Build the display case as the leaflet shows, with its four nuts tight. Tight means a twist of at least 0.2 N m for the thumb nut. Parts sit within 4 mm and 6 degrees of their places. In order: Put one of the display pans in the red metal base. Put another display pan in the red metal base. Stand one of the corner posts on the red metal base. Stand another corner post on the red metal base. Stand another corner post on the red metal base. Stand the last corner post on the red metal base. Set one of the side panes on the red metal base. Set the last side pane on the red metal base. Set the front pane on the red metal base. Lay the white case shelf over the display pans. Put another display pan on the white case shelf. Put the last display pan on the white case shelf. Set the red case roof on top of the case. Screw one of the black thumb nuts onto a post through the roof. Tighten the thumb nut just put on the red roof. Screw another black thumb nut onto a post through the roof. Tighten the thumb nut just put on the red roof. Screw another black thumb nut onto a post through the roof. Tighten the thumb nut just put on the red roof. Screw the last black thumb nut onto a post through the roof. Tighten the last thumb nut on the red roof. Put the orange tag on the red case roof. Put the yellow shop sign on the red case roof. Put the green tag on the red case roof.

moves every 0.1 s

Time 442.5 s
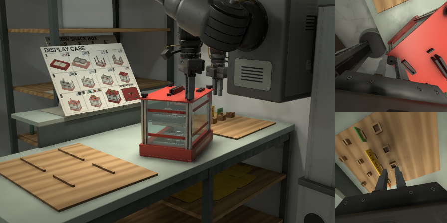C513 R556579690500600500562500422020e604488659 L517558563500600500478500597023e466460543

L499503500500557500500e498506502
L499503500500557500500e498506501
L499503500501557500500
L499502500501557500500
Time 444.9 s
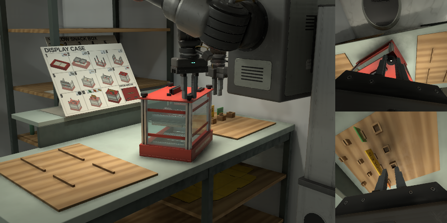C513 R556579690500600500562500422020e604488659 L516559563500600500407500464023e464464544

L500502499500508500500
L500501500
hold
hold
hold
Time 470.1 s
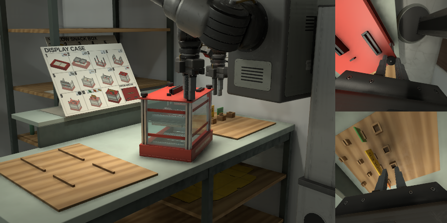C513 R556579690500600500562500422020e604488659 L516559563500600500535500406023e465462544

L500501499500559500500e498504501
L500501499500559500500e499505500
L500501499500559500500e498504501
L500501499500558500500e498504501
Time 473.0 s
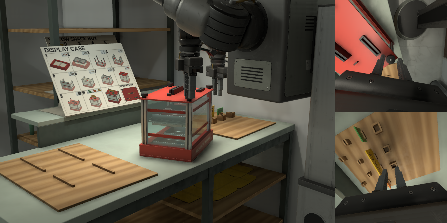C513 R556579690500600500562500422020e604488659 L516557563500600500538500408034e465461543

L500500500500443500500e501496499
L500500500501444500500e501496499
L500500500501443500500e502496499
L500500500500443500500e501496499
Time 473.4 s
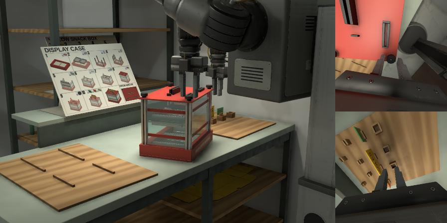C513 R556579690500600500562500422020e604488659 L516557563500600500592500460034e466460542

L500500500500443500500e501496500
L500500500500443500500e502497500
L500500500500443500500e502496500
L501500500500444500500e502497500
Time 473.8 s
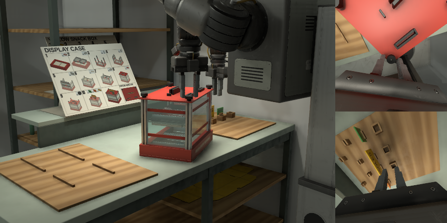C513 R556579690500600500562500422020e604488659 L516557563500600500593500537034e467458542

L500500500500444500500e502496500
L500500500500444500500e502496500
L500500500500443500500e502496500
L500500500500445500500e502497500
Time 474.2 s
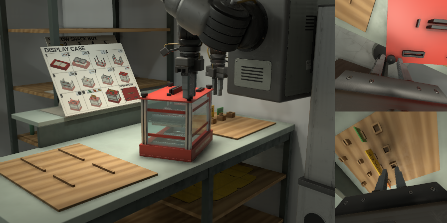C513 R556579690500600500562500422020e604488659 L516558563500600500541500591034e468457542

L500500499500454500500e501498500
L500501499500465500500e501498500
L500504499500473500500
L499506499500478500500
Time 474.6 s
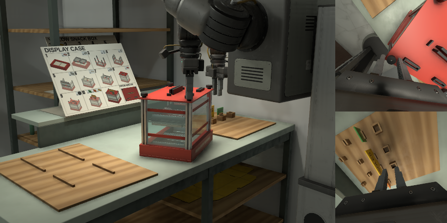C513 R556579690500600500562500422020e604488659 L516558563500600500499500600034e468456543

L499505500500487500500
L500502500
L500500500
hold
hold
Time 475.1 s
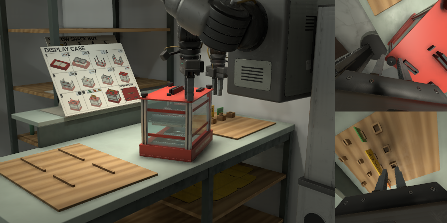C513 R556579690500600500562500422020e604488659 L516559563500600500488500599034e468457543

hold
L501500501
hold
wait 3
L500500499500500500466
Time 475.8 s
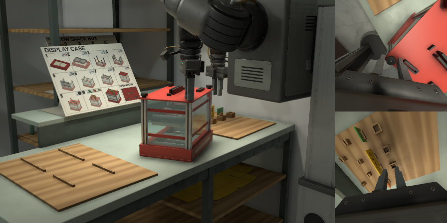C513 R556579690500600500562500422020e604488659 L516559563500600500488500599034e468457544

hold
hold
L500499500
hold
hold
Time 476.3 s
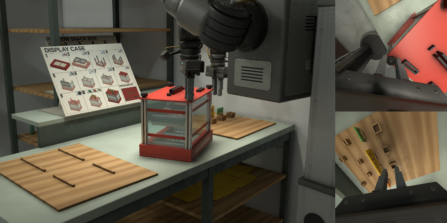C513 R556579690500600500562500422020e604488659 L516559563500600500488500599024e468457543

L500499500500504500500
L500499500500511500500
L500499500500519500500
L500499500500523500500
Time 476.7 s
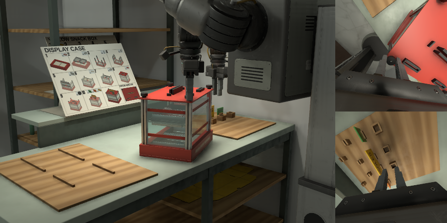C513 R556579690500600500562500422020e604488659 L516559563500600500501500600024e468458543

L500499500500530500500
L500500501500541500500e499501500
L500500500500549500500e499500500
L501500500500551500500e499501500
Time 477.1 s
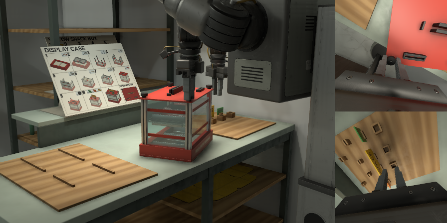C513 R556579690500600500562500422020e604488659 L516559563500600500551500586024e467458544

L501500500500551500500e498503500
L501500500500552500500e498503500
L501500500500552500500e498503501
L501499500500553500500e498503501
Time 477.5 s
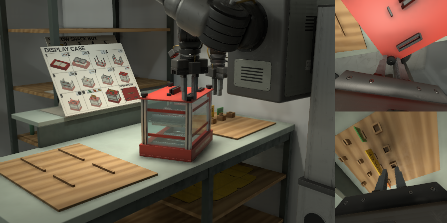C513 R555579690500600500562500422020e604488659 L516559563500600500594500533024e467460544

L502499500500552500500e498503501
L501499500500552500500e498502500
L501499500500546500500e499502500
L501499500500538500500e499502500
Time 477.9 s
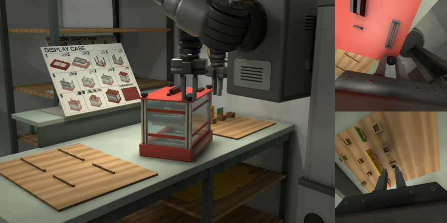C513 R555579690500600500562500422020e604488659 L516559563500600500594500466024e466461544

L501499500500529500500e499502500
L501499500500523500500e499501500
L501499500500520500500e500501500
L502499501500519500500e500500501
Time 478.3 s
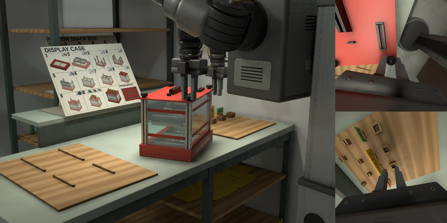C513 R555579690500600500562500422020e604488659 L516559563500600500579500439024e466462544

L502500501500520500500e500500501
L502500500500520500500
L501500500500520500500
L500500499500520500500
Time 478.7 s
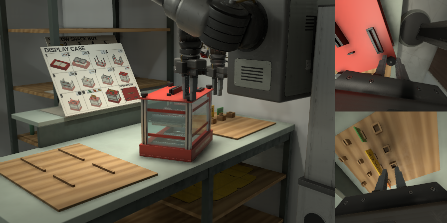C513 R556579690500600500562500422020e604488659 L517559563500600500558500418024e466462544

L500500499500519500500
L499500499500519500500
L500500499500519500500
L500500500500519500500
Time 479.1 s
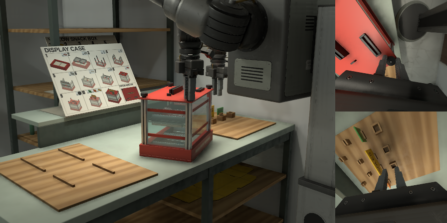C513 R556579690500600500562500422020e604488659 L517559563500600500534500406023e465463544

L501500500500515500500
hold
hold
hold
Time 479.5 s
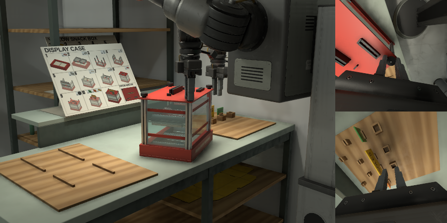C513 R556579690500600500562500422020e604488659 L517559563500600500522500402023e465463544

L500500500500508500500
L500499500500516500500
L500499500500520500500e499498499
L499499500500519500500e500498498
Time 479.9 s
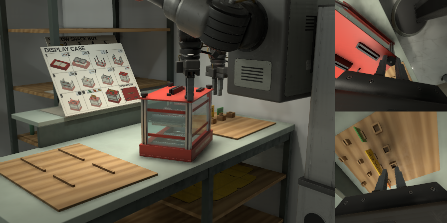C513 R556579690500600500562500422020e604488659 L517559563500600500506500400023e465464544

L499499500500513500500e500498499
hold
hold
hold
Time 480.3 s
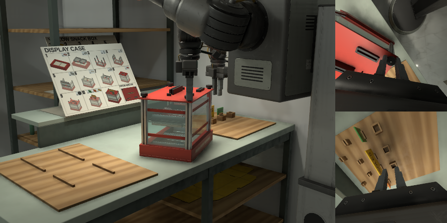C513 R556579690500600500562500422020e604488659 L517559563500600500496500400023e465463544

hold
L500499501500508500500
L500499501500515500500
L500499500500520500500
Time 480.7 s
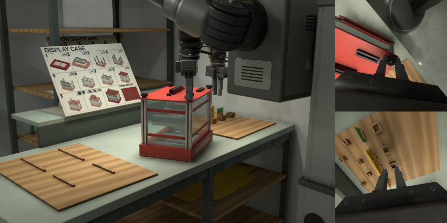C513 R556579690500600500562500422020e604488659 L517559563500600500484500401023e465464544

L500499500500519500500
L500499500500513500500
hold
hold
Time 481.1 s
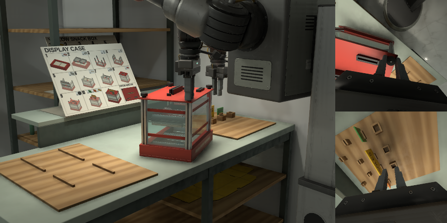C513 R556579690500600500562500422020e604488659 L517559563500600500470500405023e465464544

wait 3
L501499501
hold
hold
L501498501501507500500
L501498501501513500500
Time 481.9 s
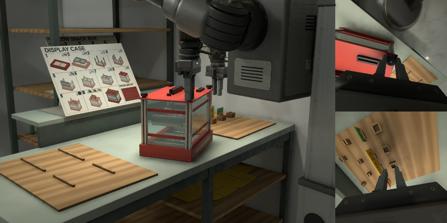C513 R555579690500600500562500422020e604488659 L517559563500600500466500406024e465464544

L500498501500516500500
L500499501500515500500
L500499501500510500500
hold
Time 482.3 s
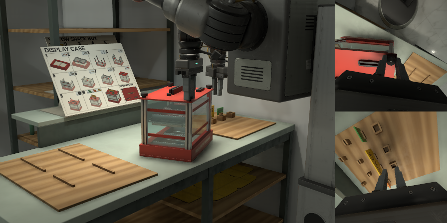C513 R555579690500600500562500422020e604488659 L517559563500600500451500413024e464465544

hold
hold
L500499501500501500515
L500499501500501500510
hold
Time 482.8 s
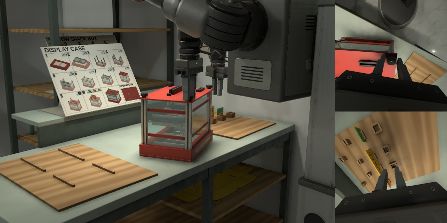C513 R556579690500600500562500422020e604488659 L516559563500600500450500413034e464465544

hold
hold
L500500499
hold
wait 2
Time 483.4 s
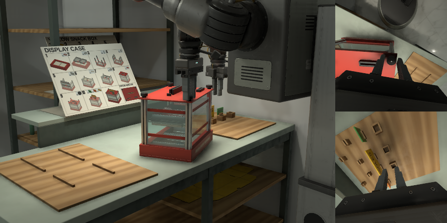C513 R556579690500600500562500422020e604488659 L516559563500600500450500413034e464464544

L500495499
L500489499e501488493
L500485499e502484491
L500483499
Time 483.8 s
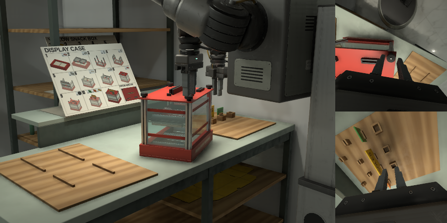C513 R556579690500600500562500422020e604488659 L516556563500600500450500413034e465461542

L501482499
L500482500
L498484499500499500500
L494487498500497500505
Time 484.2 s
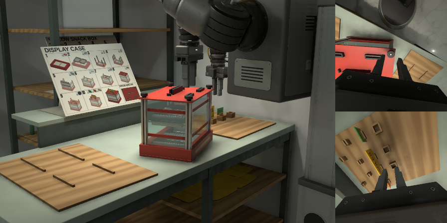C513 R556579690500600500562500422020e604488659 L516548563500600500451500413034e465456538

L489492496500496500500
L483496494500494500503
L476499490500492500500
L469500487500490500500
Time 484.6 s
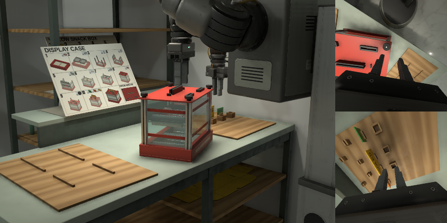C513 R556579690500600500562500422020e604488659 L509547560500600500459500409038e461455531

L463501484500488500503e477505462
L458501482500486500506e478504456
L456500482500485500500e483498453
L456499483500485500503e486500454
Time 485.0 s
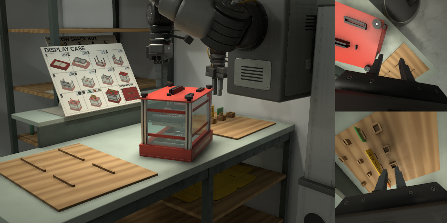C513 R555579690500600500562500422020e604488659 L492547553500600500477500403046e452457514

L458500484500486501500e487504458
L462501484500487501500e488510462
L466501485500489500500e491509467
L470501487500490500503e495504472
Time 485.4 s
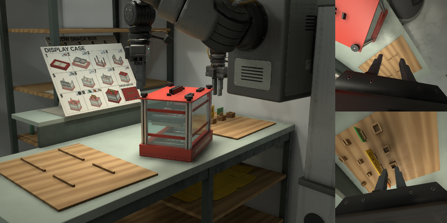C513 R555579690500600500562500422020e604488659 L477547547501600500494500400049e447459498

L476500490500492501500e498501479
L482499491500493501500
L487499493500495500500
L490500495500496500500
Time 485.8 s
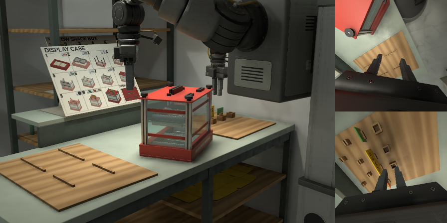C513 R556579690500600500562500422020e604488659 L471547544500600501502500400049e446461490

L494500497
hold
hold
hold
